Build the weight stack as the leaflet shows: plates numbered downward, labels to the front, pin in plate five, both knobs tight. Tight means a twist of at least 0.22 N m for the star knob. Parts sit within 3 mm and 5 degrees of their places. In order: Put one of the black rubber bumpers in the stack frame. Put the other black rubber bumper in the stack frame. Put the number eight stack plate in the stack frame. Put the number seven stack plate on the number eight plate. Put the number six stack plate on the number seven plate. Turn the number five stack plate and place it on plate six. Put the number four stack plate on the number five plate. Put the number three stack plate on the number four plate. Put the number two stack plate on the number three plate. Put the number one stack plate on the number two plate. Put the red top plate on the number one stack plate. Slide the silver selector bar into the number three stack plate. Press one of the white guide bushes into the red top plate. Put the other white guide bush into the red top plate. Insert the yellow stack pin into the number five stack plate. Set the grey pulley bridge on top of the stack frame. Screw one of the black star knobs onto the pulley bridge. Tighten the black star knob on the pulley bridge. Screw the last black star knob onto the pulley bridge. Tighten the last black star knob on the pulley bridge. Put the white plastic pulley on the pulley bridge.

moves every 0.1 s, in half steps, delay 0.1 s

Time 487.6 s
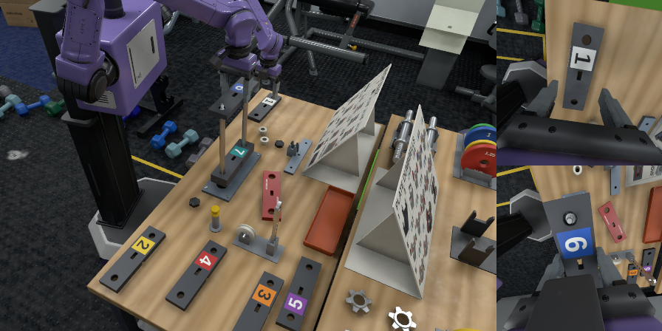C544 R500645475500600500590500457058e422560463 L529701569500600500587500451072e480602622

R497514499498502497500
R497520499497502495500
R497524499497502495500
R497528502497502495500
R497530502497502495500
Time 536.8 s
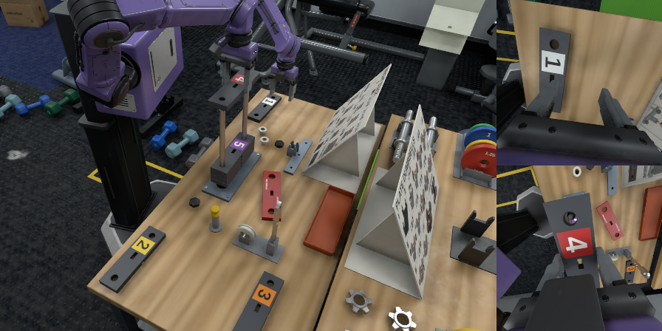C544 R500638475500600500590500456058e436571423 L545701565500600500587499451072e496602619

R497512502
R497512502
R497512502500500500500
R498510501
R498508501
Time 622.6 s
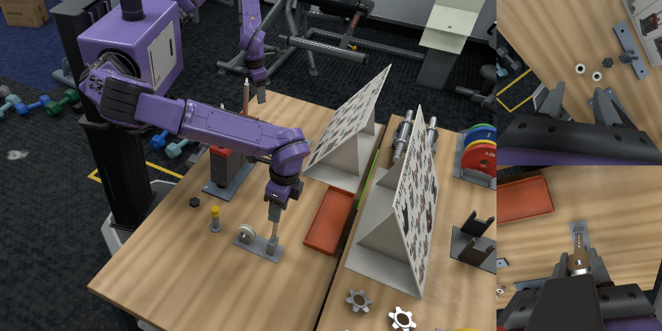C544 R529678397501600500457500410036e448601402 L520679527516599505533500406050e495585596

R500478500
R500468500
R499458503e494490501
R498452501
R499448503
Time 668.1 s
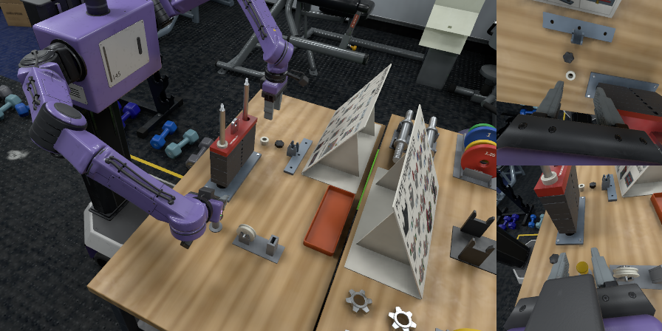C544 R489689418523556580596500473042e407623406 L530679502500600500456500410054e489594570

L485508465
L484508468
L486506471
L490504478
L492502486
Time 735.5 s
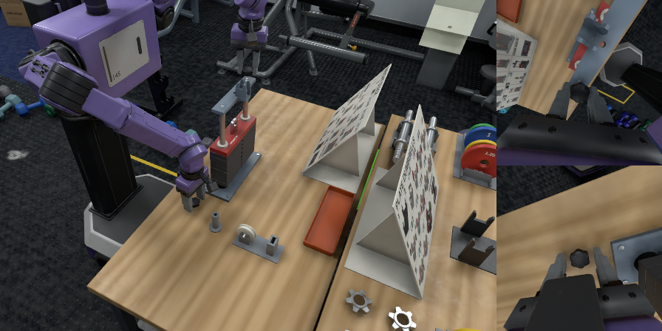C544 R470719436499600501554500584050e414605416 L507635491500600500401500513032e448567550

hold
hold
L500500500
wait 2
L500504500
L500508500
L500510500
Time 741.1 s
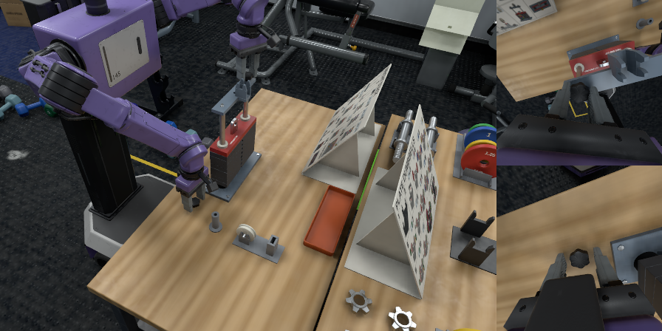C544 R471719436499600501554500584050e414605416 L507637489500600500409500458032e494604570

L500504500500606500500e512542489
L500504500500582500500
L500502500500548500500
L500502500500524500500
hold
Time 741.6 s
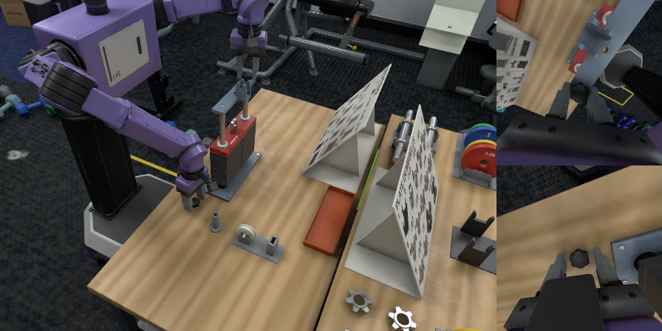C544 R470719436499600501554500584050e414605416 L507637490500600500401500512032e496610569

hold
hold
L500504500500500500514
hold
L500502500
hold
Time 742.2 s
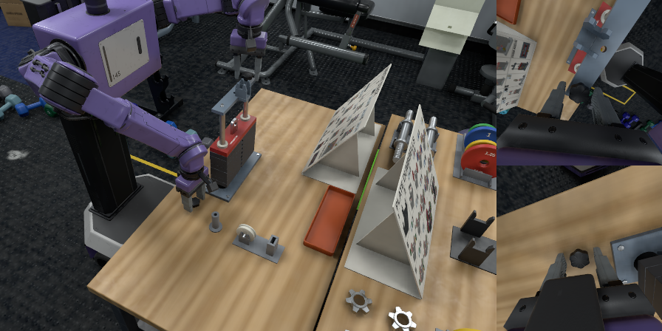C544 R470719436499600501554500584050e414605416 L507638490500600500401500513046e496610569

L500498500500488500500
L500500500500468500500
L500500500500436500500
L500500500500406500500e492470509
L498498501500386500500
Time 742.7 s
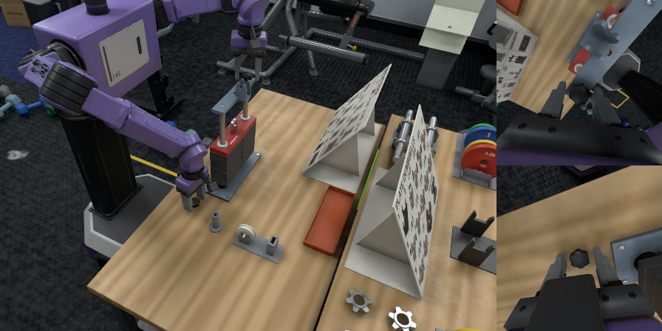C544 R470719436499600501554500584050e414605416 L507638489500600500400500496046e495608569

L498498501500376500500
L500498500500374500500e484456509
L500500500500374500500
L500500500500374500500
L501500502500374500500e477458504
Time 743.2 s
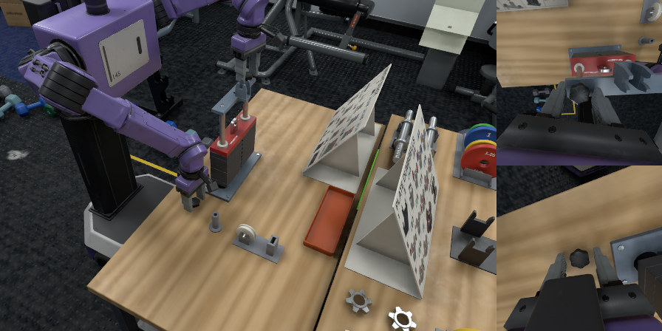C544 R470719436499600501554500584050e415605416 L508638489500600500452500412046e491597571

L500498500500374500500
L500498500500374500500
L500498500500374500500e473458497
L500498500500374500500
L500500500500374500500e474462494
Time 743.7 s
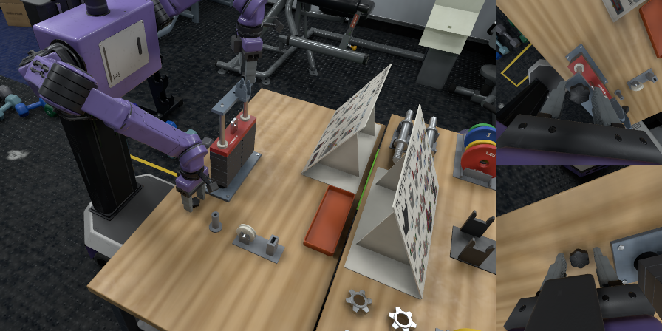C544 R470719436499600501554500584050e414605416 L508638490500600500546500411046e485587571

L500498500500374500500
L500500500502374499500
L501500502502374499500e464464486
L501500502500374500500
L501500502500374500500
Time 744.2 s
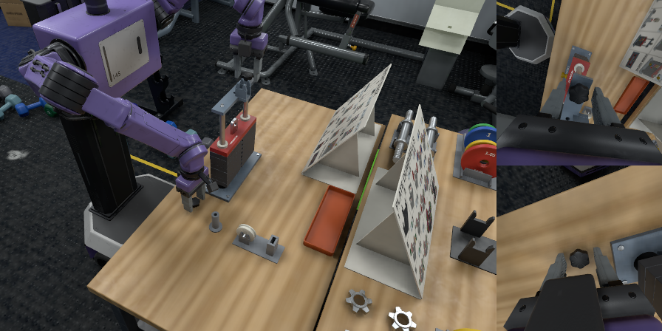C544 R470719436499600501554500584050e414605416 L508638491500600500599500489046e478579569

L498500501500374500500
L498498501500374500500e459470480
L500498500500374500500
L500500500500374500500
L500500500500374500500
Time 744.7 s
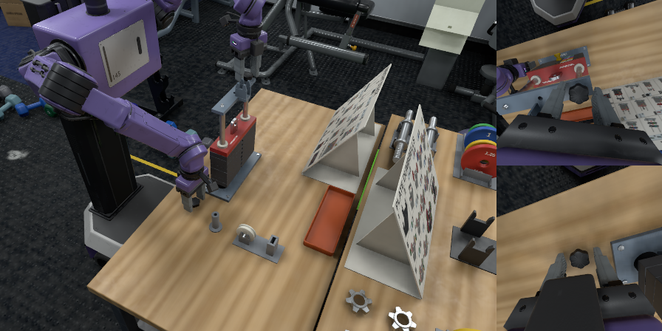C544 R470719436499600501554500584050e414605416 L507638491500600500571500570046e470573565

L500500500500374500500e456480472
L500498500500374500500
L500500500500374500500
L500500500500374500500
L500500500500374500500e459492468
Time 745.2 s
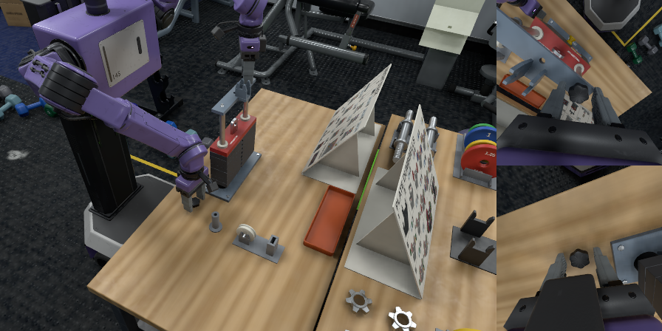C544 R470719436499600501554500584050e414605416 L506638491500600500472500596046e458568556

L500498500500374500500
L500498500500374500500
L500500500502384499500
L500500500502406499500
L500500500500436500500
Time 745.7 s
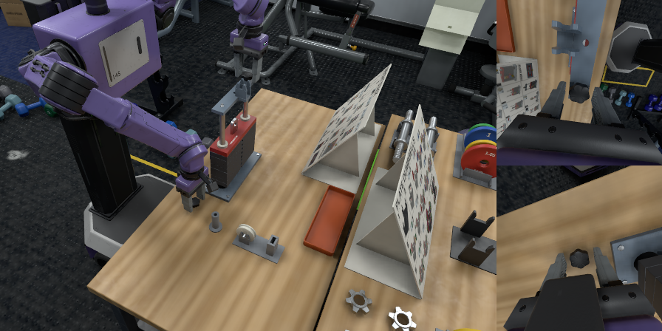C544 R470719436499600501554500584050e414605416 L507638490500600500406500533046e449568549

hold
hold
L499500503500498500500
hold
hold
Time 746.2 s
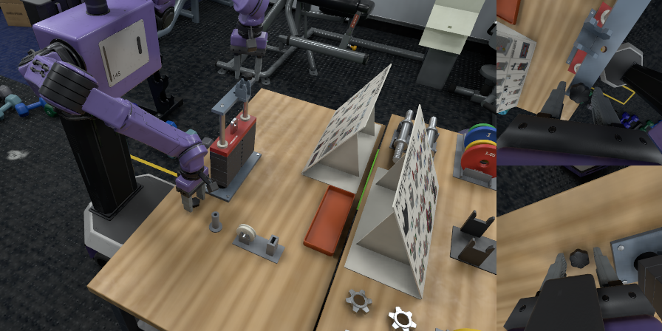C544 R471719436499600501554500584050e414605416 L507638490500600500401500513046e448568548

L500500500500500500495
hold
L500500500500500500495
hold
L500500500500502500495
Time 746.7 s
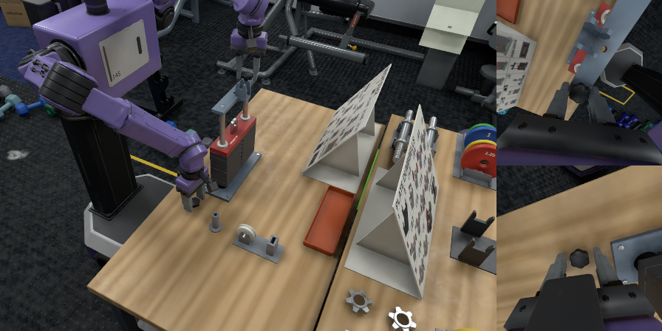C544 R471719436499600501554500584050e414605416 L507638490500600500401500513036e448568548

hold
L500500500500500500495
hold
L500500500500500500495
L500500500500500500504
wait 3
L500502500500504500500
L500502500500522500500
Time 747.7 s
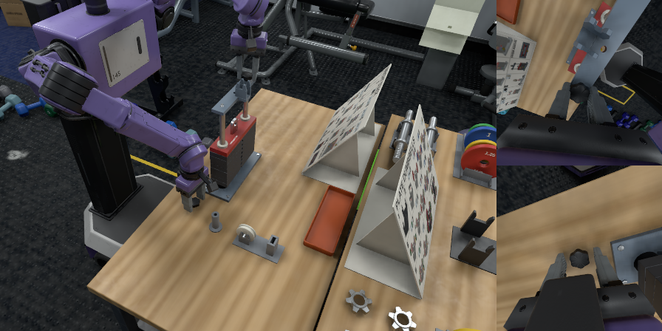C544 R470719436499600501554500584050e414605416 L507638490500600500401500513032e448568548

L500502500500546500500e526498525
L500502500500580500500e543498540
L500502500500606500500
L500502500500622500500
L500502500500626500500
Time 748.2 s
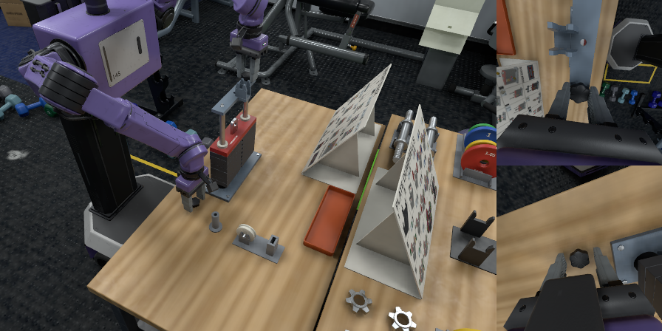C544 R470719436499600501554500584050e414605416 L507638490500600500426500568032e456568554

L500502500498626501500e547512538
L498502501498626501500
L498502501498628501500
L498502501500628500500e551520533
L498502501501628502500
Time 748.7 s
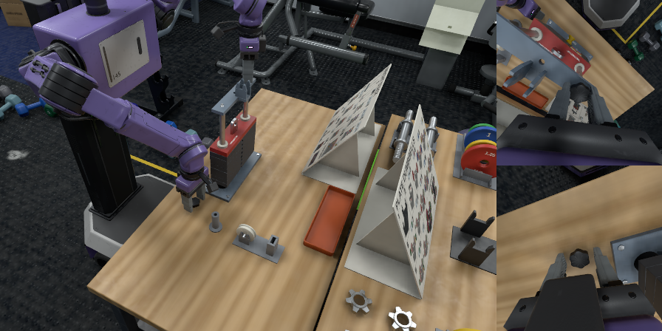C544 R471719436499600501554500584050e414605416 L507638491501600500515500599032e465571562

L498502501501628502500
L498502501501628502500
L499502503501628502500
L499502503501628502500
L499500503500628500500
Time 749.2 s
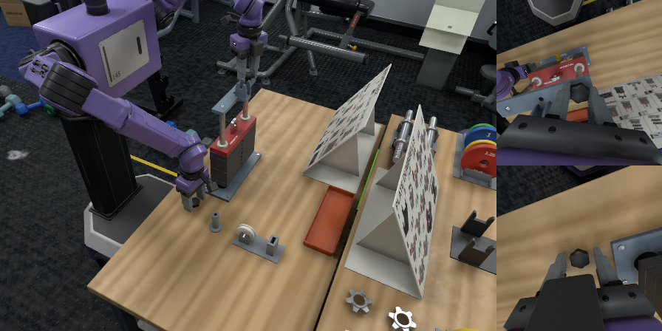C544 R470719436499600501554500584050e414605416 L508638491500600500586500551032e473575566

L499500503500626500500
L499500503500628500500e539538517
L499500503500628500500
L501500502500628500500
L501500502500626500500e534544508
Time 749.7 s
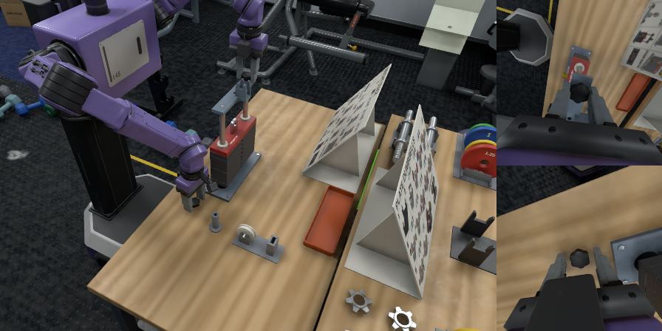C544 R470719436499600501554500584050e414605416 L508638490500600500585500448032e483584571

L501500502500626500500
L501500502500626500500
L502500503500626500500e529544502
L501500502500626500500
L501500502500626500500
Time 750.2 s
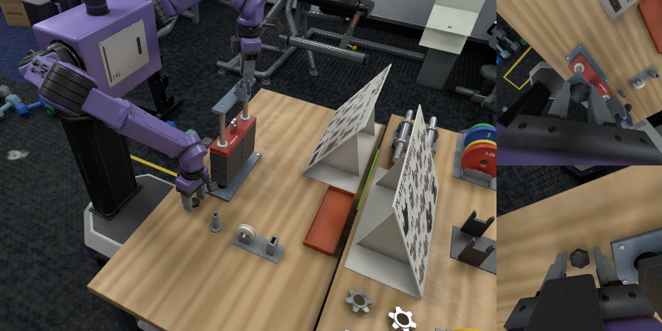C544 R470719436499600501554500584050e414605416 L508638490500600500504500400032e490594572

L501500502500626500500e523546496
L503500501500628500500
L503500501500628500500
L503500501500626500500e517546490
L501500502500626500500
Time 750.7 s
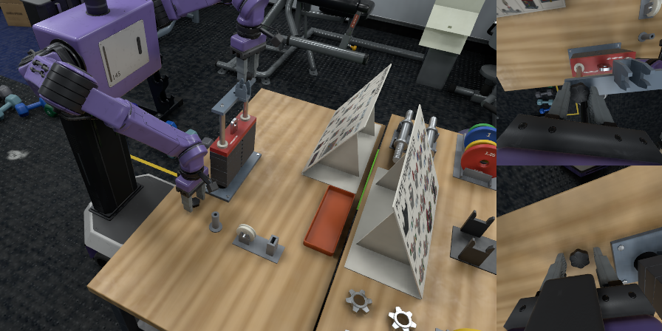C544 R470719436499600501554500584050e414605416 L507638489500600500419500441032e494604571

L500500500500622500500
L500500500500604500500e509540488
L500500500500580500500
L500500500500548500500
hold
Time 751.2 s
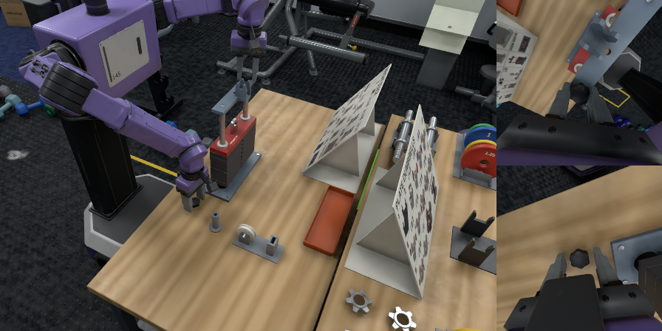C544 R471719436499600501554500584050e414605416 L507638490500600500401500511032e496612569

hold
hold
L500500500500500500514
hold
hold
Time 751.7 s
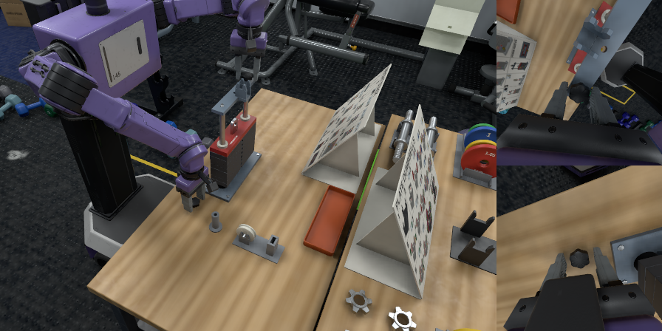C544 R471719436499600501554500584050e414605416 L507638490500600500401500513046e496612568

hold
L500500500500496500500
L500500500500478500500
L500500500500454500500
L500498500500422500500
L498498501500396500500e491464512
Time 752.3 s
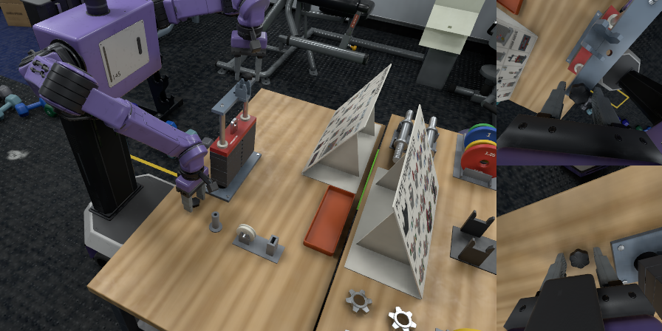C544 R471719436499600501554500584050e414605416 L507638489500600501401500489046e495609569

L498498501500380500500
L500500500500374500500
L500500500499374498500e484456509
L500498500499374498500
L498498501500374500500
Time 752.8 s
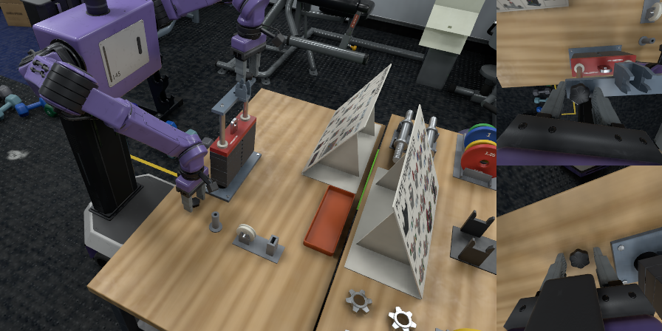C544 R470719436499600501554500584050e414605416 L508638489500600500452500412046e492599571

L500498500500374500500e479458503
L500498500500374500500
L500498500500374500500
L501498502500374500500e474458499
L500498500500374500500
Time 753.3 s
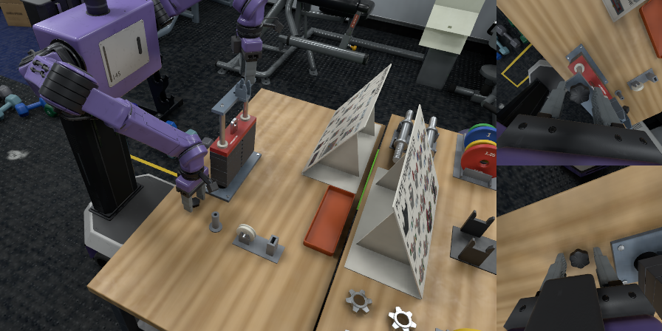C544 R471719436499600501554500584050e414605416 L508638490500600500537500407046e488591572

L500500500500374500500
L500500500500374500500e468462493
L500500500500374500500
L498500501500374500500
L500500500500374500500e464464486
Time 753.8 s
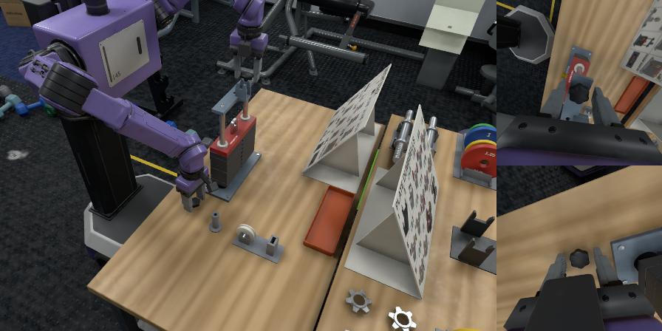C544 R470719436499600501554500584050e414605416 L508638491500600500598500479046e481582570

L500498500500374500500
L500498500500374500500
L501498502500374500500e458470478
L501500502500374500500
L500500500500374500500
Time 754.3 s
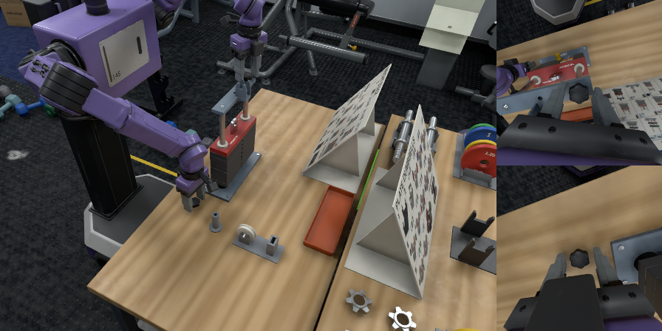C544 R470719436499600501554500584050e414605416 L507638491500600500564500576046e470573565

L500500500500372500500e457476474
L498500501500372500500
L500500500500374500500
L500500500500374500500
L500498500500374500500
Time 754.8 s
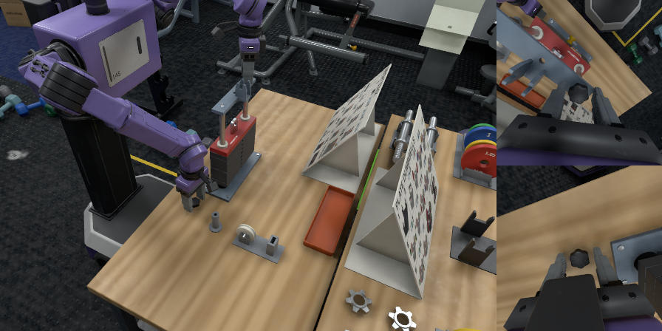C544 R470719436499600501554500584050e414605416 L506638491500600500472500596046e460568558

L500498500500374500500e459494468
L500498500500374500500
L500500500500378500500
L500500500500396500500
L500500500500420500500
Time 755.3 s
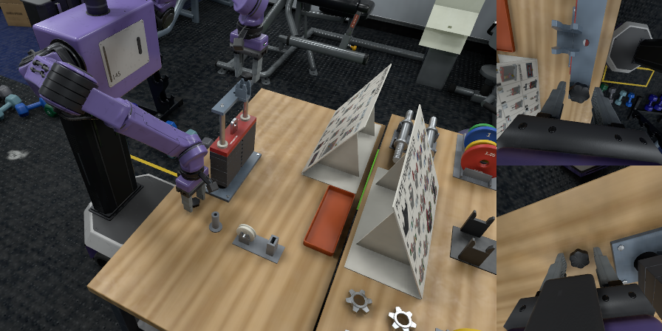C544 R471719436499600501554500584050e414605416 L507638490500600500406500533046e451568551

L500500500500454500500
hold
L501500502500494500500
hold
hold
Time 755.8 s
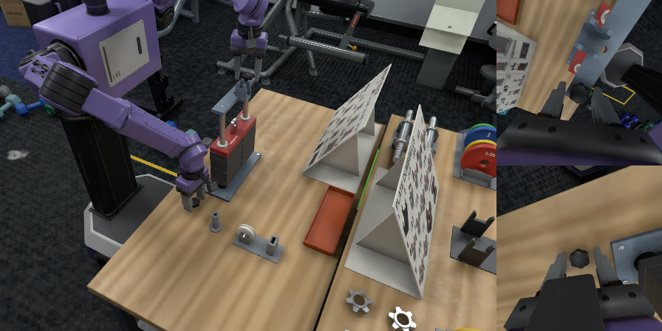C544 R471719436499600501554500584050e414605416 L507638490500600500401500513046e449568549

L498500501500502500495
hold
L500500500
L500500500500500500495
hold
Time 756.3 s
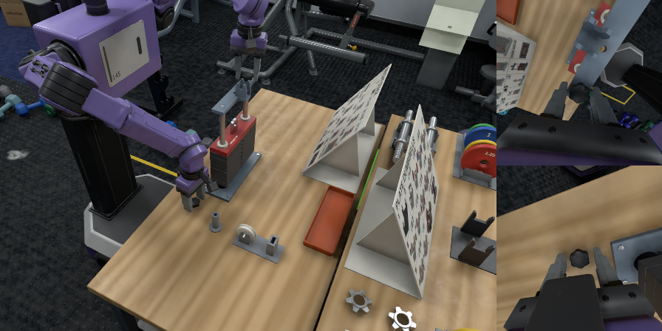C544 R470719436499600501554500584050e414605416 L507638490500600500401500513036e449568549

L500500500500500500495
hold
L500500500500500500495
hold
L500500500500500500495
L500500500500500500504
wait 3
L500502500500504500500
L500502500500522500500
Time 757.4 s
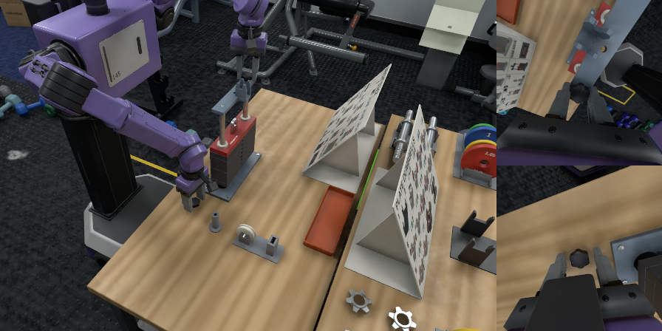C544 R470719436499600501554500584050e414605416 L507638490500600500401500513032e449568549

L500502500500546500500
L500502500500578500500
L500502500500604500500e536500530
L500502500500620500500
L500502500500626500500
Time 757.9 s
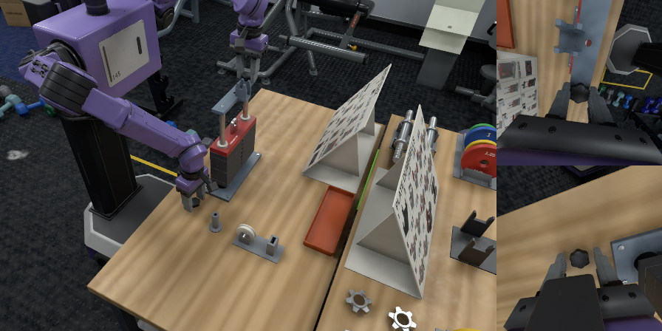C544 R470719436499600501554500584050e414605416 L507638490500600500415500552032e453568552

L500502500500628500500
L498502501500628500500e549512537
L498502501498628501500
L498502501499626503500
L498502501501626502500
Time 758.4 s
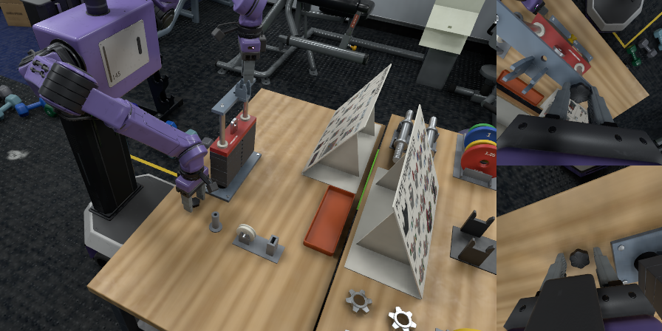C544 R471719436499600501554500584050e414605416 L507638491501600500496500600032e463569560

L498502501501626502500
L498500501500628500500e548528528
L499500503501628502500
L499500503501628502500
L499500503501626502500
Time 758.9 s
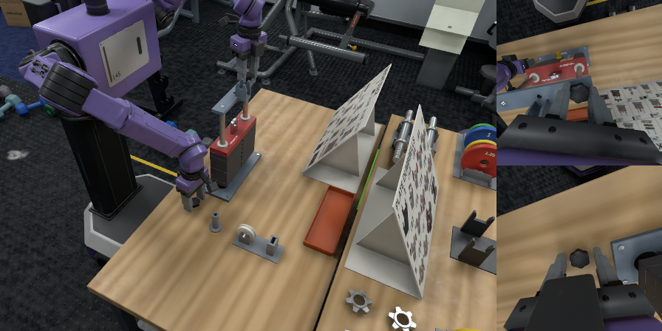C544 R471719436499600501554500584050e414605416 L508638491500600500586500550032e474576567

L499500503500626500500e543538519
L501500502500626500500
L501500502498626501500
L501500502499626503500
L501500502501626502500e535542510
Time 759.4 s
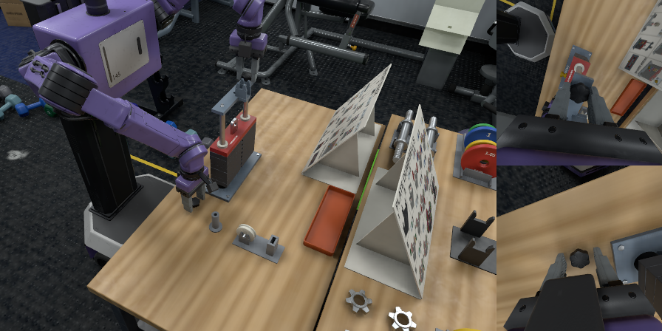C544 R470719436499600501554500584050e414605416 L508638491500600500594500466032e481583570

L501500502500626500500
L501500502500628500500
L501500502500628500500e529546502
L501500502500626500500
L501500502500626500500
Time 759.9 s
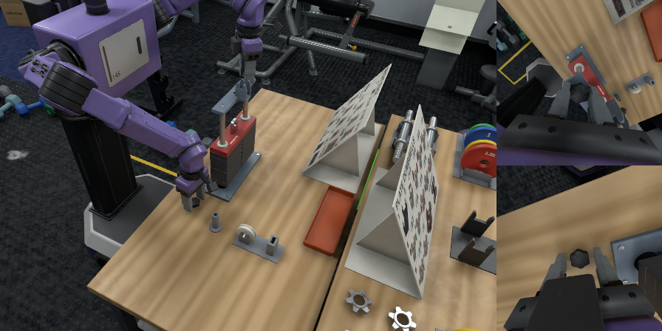C544 R470719436499600501554500584050e414605416 L508638490500600500513500401032e490594572

L501500502500626500500e523546496
L503500501500626500500
L503500501500626500500
L503500501500626500500e517546490
L503500501500628500500
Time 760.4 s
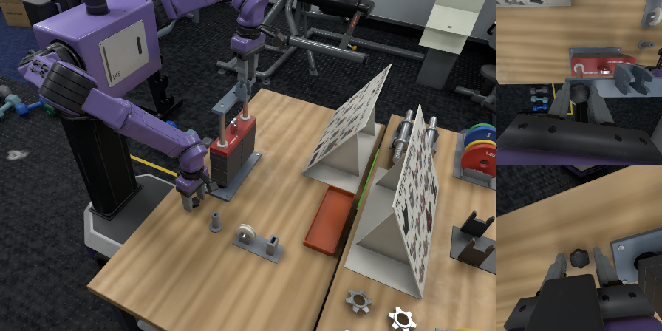C544 R470719436499600501554500584050e414605416 L507638489500600500432500426032e493602571

L503500501500624500500
L500500500500604500500e509540488
L500500500500580500500
L500498500500548500500
hold
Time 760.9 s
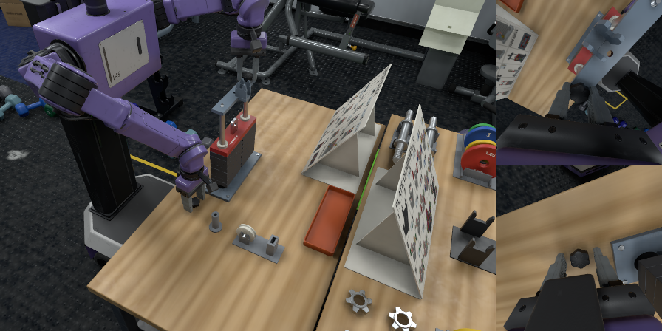C544 R470719436499600501554500584050e414605416 L507638490500600500400500508032e496612569

hold
hold
L500498500500500500514
hold
hold
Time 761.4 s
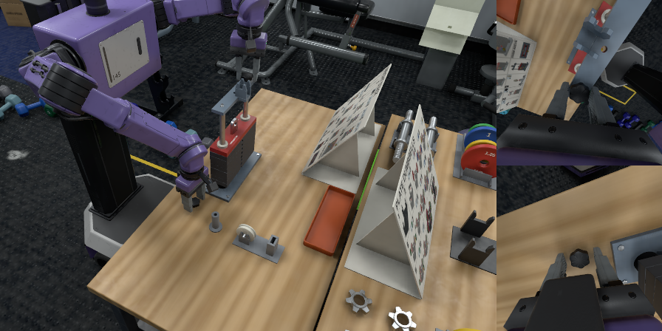C544 R470719436499600501554500584050e414605416 L507638490500600500401500514047e496612569

hold
L497500499500496500500
L500500500500478500500
L500500500500452500500
L500500500500420500500
